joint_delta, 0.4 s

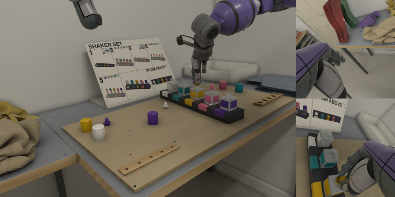R joints 128 67 -120 116 -125 91 -57, 461 -380 113, 0 0 -100, 33 -94 0, 4, tips 14 36 124, 23 56 126, 6 53 124, -11 43 56. L joints 104 77 -46 127 73 -102 60, 429 330 331, 0 0 -100, -94 -34 0, 96, tips 15 12 123, 21 -106 124, 4 -106 125, -13 -107 122. Torso joints 437. Base. Camera 247 464 318, 43 -85 -30, -90 -44 -5

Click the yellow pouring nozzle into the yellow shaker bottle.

R501501502502503502497507t500497500i500503500m500503500r500500500 L501500501500501499500500 B500500500
